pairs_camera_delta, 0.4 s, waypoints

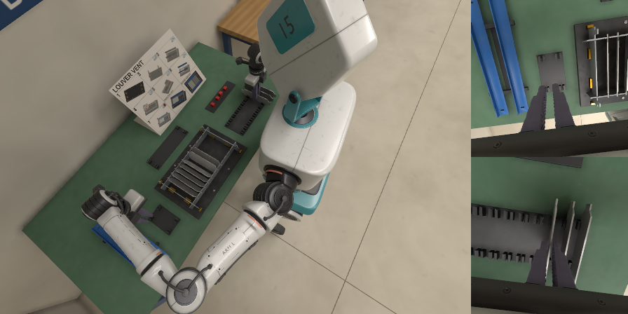R 106 -320 1088, 7 38 92, 54 -79 28, 10. L -327 221 775, 7 38 92, 54 -79 28, 13. Base. Camera 929, -7 -38 -92

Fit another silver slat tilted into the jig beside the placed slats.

R: position x=-2 y=-3 z=-8 rotation rx=+0.0 ry=-0.1 rz=+0.0 grip=-9 | L: position x=+0 y=+0 z=+0 | base forward=+0 left=+0 turn_left=+0.0
